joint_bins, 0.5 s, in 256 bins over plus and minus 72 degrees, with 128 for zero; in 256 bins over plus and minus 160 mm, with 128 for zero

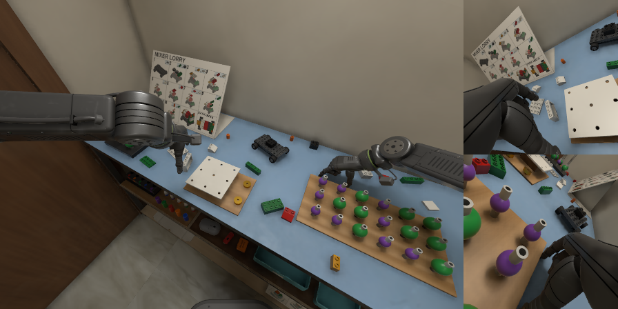R joints 86 71 -107 85 127 -47 -67, 505 -358 10, 0 1 -100, 48 88 1, 54, tips 13 -8 103, 13 81 105, 5 36 63, -8 34 56, -18 33 50. L joints 115 48 -106 131 67 -77 87, 457 126 187, 0 0 -100, -100 0 0, 61, tips 13 11 103, 13 -89 104, 5 -37 62, -8 -33 56, -18 -32 50. Torso joints 630. Base. Head 0 46. Camera 134 0 522, 70 0 -72, 0 -100 0

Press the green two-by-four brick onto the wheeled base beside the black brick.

128 128 128 127 128 127 128 149 129 135 130 128 127 128 128 128 128 128 128 128 128 128 128 127 130 127 129 127 130 125 190 128 128 128 128 129 128 128 128 128 128 128 128 128 128 128 128 128 128 128 128 128
